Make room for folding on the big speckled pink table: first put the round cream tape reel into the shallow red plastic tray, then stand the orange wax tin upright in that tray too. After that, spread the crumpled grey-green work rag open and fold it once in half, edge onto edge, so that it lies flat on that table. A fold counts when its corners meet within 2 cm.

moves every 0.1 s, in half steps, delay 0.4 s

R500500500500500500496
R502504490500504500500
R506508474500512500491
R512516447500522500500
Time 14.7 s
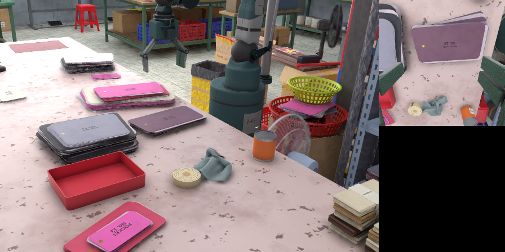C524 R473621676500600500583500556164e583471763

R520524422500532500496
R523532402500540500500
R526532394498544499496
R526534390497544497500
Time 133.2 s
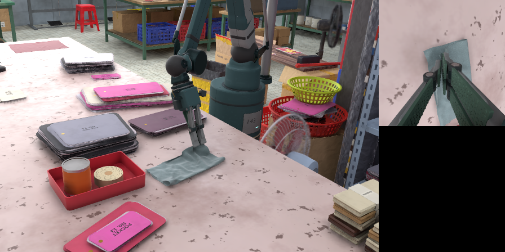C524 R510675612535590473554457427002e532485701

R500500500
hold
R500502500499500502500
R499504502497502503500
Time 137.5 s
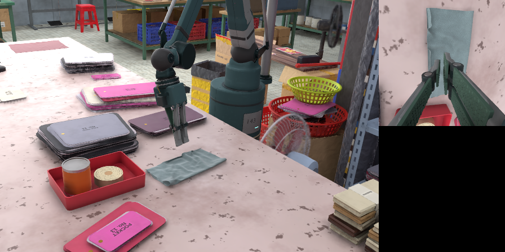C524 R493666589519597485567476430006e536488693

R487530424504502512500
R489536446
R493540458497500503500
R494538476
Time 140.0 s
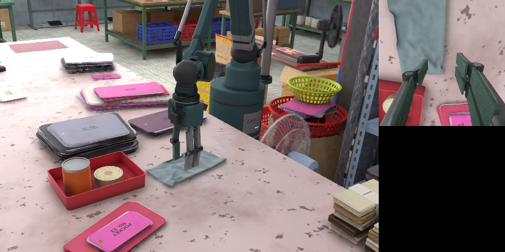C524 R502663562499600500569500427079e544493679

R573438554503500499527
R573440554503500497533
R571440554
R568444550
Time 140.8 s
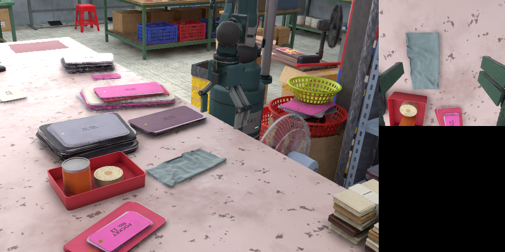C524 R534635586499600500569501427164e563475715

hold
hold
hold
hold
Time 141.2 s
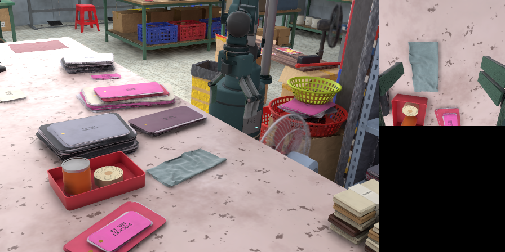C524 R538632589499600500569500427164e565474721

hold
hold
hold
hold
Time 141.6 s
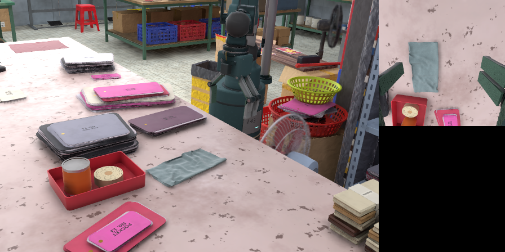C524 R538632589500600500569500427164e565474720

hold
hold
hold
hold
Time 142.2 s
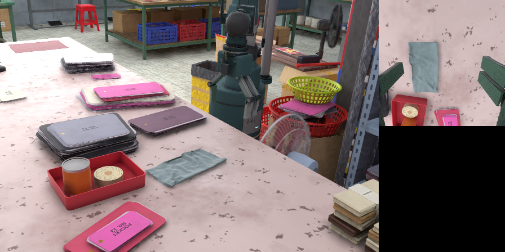C524 R538632589500600500569500427164e565474720

done
